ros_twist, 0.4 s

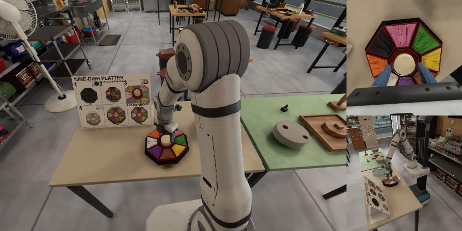R 467 110 874, 0 0 -100, -74 -67 0, 65. Base. Camera 4 139 1486, 70 -10 -70, -14 -99 0

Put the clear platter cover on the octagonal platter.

twist: {linear: {x: 0.023, y: -0.106, z: 0.113}, angular: {x: 0.00, y: -0.01, z: 0.00}}
gripper: {position: 0.056}
cmd_vel: {linear: {x: 0.000, y: 0.000}, angular: {z: 0.000}}
